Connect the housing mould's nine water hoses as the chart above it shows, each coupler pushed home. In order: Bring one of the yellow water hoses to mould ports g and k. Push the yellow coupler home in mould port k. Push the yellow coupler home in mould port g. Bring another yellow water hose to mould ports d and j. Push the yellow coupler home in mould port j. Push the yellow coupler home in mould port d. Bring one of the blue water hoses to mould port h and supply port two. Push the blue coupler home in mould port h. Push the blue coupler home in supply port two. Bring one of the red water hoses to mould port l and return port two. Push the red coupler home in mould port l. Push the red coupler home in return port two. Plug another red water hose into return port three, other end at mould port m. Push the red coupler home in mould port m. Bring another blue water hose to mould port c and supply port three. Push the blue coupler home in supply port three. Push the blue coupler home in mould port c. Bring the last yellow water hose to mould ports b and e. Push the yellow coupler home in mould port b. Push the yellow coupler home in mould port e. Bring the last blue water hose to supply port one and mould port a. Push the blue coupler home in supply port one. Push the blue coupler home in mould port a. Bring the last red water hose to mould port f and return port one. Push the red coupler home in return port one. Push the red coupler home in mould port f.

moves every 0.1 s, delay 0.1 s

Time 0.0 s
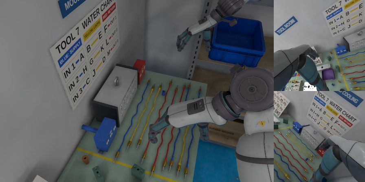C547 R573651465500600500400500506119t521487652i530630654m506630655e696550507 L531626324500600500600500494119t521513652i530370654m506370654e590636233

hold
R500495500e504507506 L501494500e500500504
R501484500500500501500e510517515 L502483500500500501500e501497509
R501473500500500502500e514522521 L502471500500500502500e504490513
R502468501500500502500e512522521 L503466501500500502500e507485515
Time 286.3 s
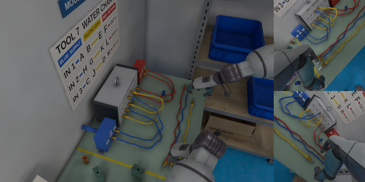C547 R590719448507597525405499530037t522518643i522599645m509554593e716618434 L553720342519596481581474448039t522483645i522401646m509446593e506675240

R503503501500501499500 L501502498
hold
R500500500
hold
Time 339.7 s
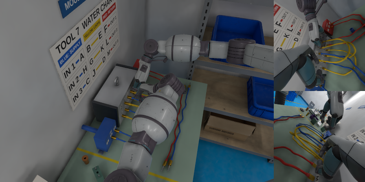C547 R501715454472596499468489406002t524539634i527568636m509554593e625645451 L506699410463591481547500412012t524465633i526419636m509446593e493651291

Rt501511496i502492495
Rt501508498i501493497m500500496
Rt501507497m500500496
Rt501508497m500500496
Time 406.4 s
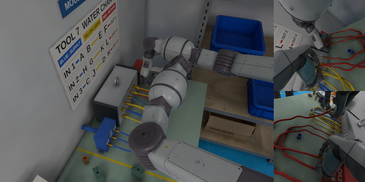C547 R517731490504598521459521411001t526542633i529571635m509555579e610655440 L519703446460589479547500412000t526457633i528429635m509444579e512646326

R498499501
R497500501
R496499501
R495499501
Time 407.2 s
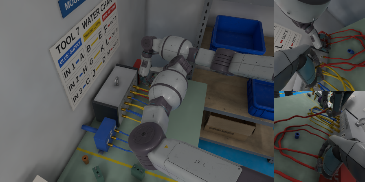C547 R515731490504598521459521411001t526542633i529571635m509555579e606654440 L519703446460589479547500412000t526457633i528429635m509444579e512646326

hold
hold
R498499501498500505500t502512496
R496497502496500510500t502511496i500488493
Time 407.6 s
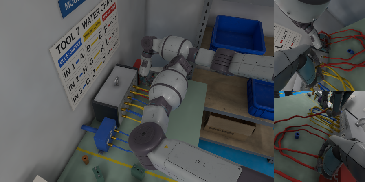C547 R515730490504598521459520411001t526542633i529571635m509555579e606654440 L519703446460589479547500412000t526457633i528429635m509444579e512646326

R496497502495500513500t502510496i500489493
R496497502495499512500t502508497i500491495
R497497502497499508500t501503499i501496498
R498498501499499504500t500499500i502499499
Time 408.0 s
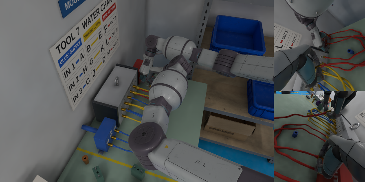C547 R513729491488598514458508410001t526542633i527572636m509555579e610656440 L519703446460589479547500412000t526457633i528429635m509444579e512646326

R501500499500499502500i502500499
R503501498501498502500t500499500i501500499
R507502497501496503500t500499500i501501500
R510501496501494504500t500497500i500503500
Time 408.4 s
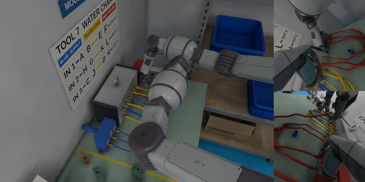C547 R513729490485598514459507409003t526541634i529573635m509555579e612657440 L519703446460589479547500412000t526457633i528429635m509444579e512646326

R512501497502493504500t499494500i499506500m500499504
R511502497502494504500t499495500i498505500m500499508
R506501497501496503500t499499500i498503500m500498509
Rt499501500i498501500m500500508
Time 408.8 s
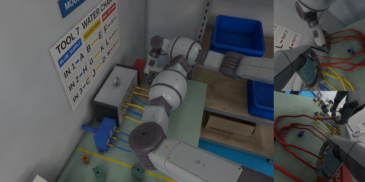C547 R517730489478596515467507406010t525535634i528578635m509554586e620660441 L519703446460589479547500412000t526457633i528429635m509444579e512646326

Rt499502500m500500506
Rt499503500i499498500m500501505
Rt499505500i500495500
hold
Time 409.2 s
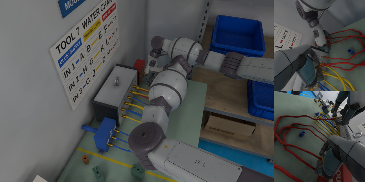C547 R517730489478596515468507406007t524538634i526578635m509554592e620660441 L519703446460589479547500412000t526457633i528429635m509444579e512646326

Rt500504500i501495500
Rt500503500i500495500
Ri500495500
Rt500503500i500495500
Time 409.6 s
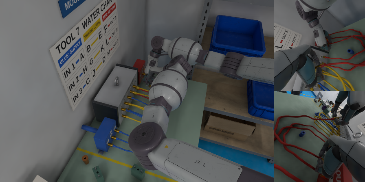C547 R517730489478596515468507406000t524543634i527571635m509554593e620660441 L519703446460589479547500412000t526457633i528429635m509444579e512646326

Rt500499500i500499500
Rt501503498i501497498m500500498 Lt502487495i502514491
Rt501507496i501494496m500499496
Rt501510495i501492495
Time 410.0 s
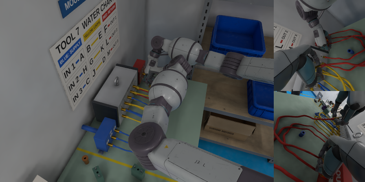C547 R517730489478596515468507406000t524543633i527569635m509555592e620660441 L519703446460589479547500412000t526457633i530429635m509444579e512646326

Rt501510495i502491495m500500496
R499500501t501510496m500500496
R495500503t501508496i502492496m500500496
R491501504t500505498i500495498m500500496
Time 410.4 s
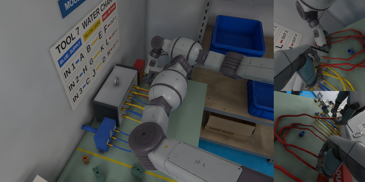C547 R517730489478596515468507406000t525544633i528569635m509554587e620660441 L519703446460589479547500412000t526458634i532429635m509444579e512646326

R488500504t500506497i500494497m500500496
R486499504t500507498i501493497m500500496
R485500504t500508497i502492496m500500496
R484500506t499509497i501491496m500501497
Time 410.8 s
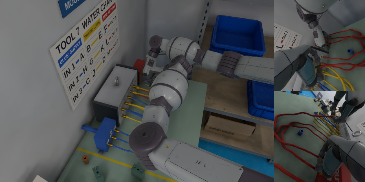C547 R515730490478596515468507406000t526545632i528569635m509554582e616659440 L520703446460589479547501412000t526458634i532429635m509444579e512646326

R484501506t499509496i501490495m500501498
R485502506m500502498
R487502505m500501499
hold
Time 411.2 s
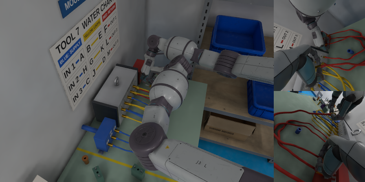C547 R512730491478596515467508406000t527545633i528570635m509556579e611657440 L520703446460589479547501412000t526458634i532429635m509444579e512646326

hold
Lt503486494i499515491
hold
R490502504
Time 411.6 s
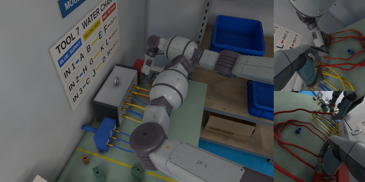C547 R512730491478596516467508406000t527545632i528570635m509556579e611657440 L520702446460589479547501412000t526458634i536431635m509444579e512646326

R494502502 Lt504485492i493514490
R497502501
R500502499
R501502498t498507497i501492496m500500501 Li499513491
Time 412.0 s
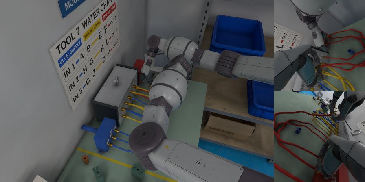C547 R512730490478596516467508406000t527545633i527570636m509556579e613658440 L519703446460589479547500412001t527458634i529430635m509444579e512646326

R501502498t498501499i500500498m500499506
Rt498493501i499509499m500501509 Lt503485494i503512493
Rt499490502i499512500m500499511
Rt499490502i498511501m499499509
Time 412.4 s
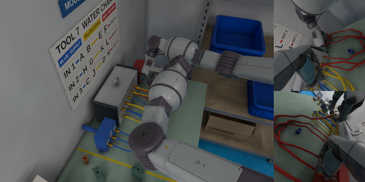C547 R512730490477596515467507406002t525542633i527574634m509556586e614658440 L519703446460589479547500412000t528458634i527429635m509444579e512646326

R500501501t499492501i499505500
Rt500494500i500501500m500500502 Li502514492
Rt500495500
hold
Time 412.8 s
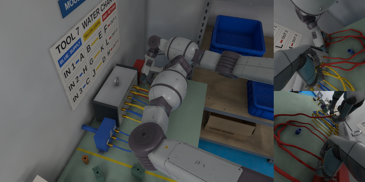C547 R512730490478596515468507406012t524535633i526582635m509554593e614658440 L519703446460589479547500412000t528457634i531429636m509444579e512646326

R502501502 Lt502486493i499515490
R504495501499501501500t500497500
R507485499498503502500
R511474498497506504500t500500501
